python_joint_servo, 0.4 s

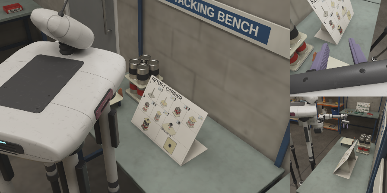R joints -83 95 89 93 21 93 75, 635 125 1104, -21 -87 -45, -96 11 24, 44. Torso joints 687. Base. Camera -739 -572 2040, 77 24 -60, 29 -96 0
arm.servo_j([-1.440, 1.661, 1.562, 1.626, 0.374, 1.616, 1.313])
arm.gripper.move(0.044)
torso.move(0.687)
base.move(0.000, 0.000, 0.000)

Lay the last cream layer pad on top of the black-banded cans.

arm.servo_j([-1.627, 1.615, 1.663, 1.713, 0.224, 1.462, 1.025])
